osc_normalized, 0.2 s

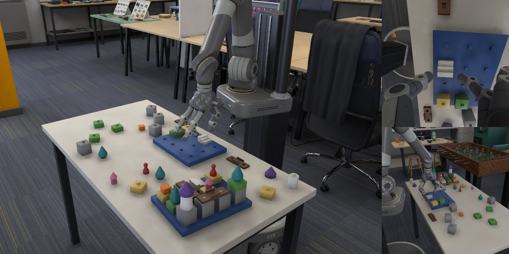R 346 208 79, 0 0 -100, 95 30 0, 58, tips 0 -41 176, 30 122 159, 0 40 178, -30 124 157. Base. Camera 854 1399 684, -32 -85 -42, -94 35 0

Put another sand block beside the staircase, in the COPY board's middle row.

[0.035, 0.025, 0.157, 0.003, -0.004, 0.014, 0.24, 0.000, 0.000, 0.000, 0.000, 0.000, 0.000, 0.000, 0.000, 0.000, 0.000, 0.000, 0.000, 0.000, 0.000, 0.000]
